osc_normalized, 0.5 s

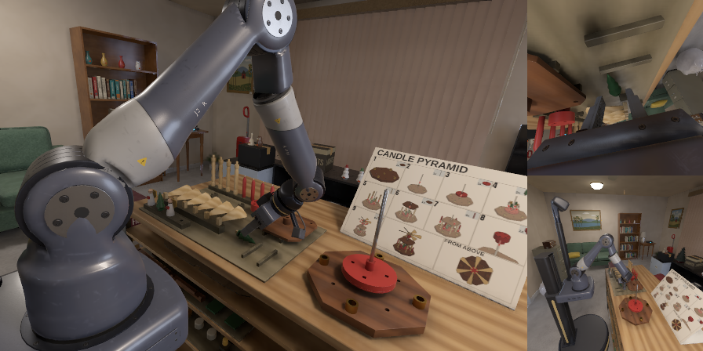R 456 25 933, -6 66 -75, -100 -8 0, 40. Base. Camera -52 -377 1287, 77 57 -30, 61 -79 7

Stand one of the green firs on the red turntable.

[-0.004, 0.091, -0.122, -0.009, -0.009, 0.000, 0.27, 0.000, 0.000, 0.000]
